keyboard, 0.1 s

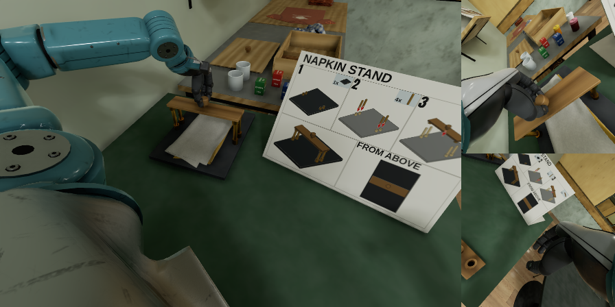R 434 315 -27, 0 100 0, 19 0 98, 30, tips 15 25 124, 21 69 126, 4 70 125. L -78 344 548, 3 100 -3, -33 -2 -94, 17, tips 15 -30 123, 21 -65 125, 4 -61 125. Base. Head 51 46. Camera 482, 0 72 70, 100 0 0

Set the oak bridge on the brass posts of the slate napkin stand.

L> a1 f2 x15
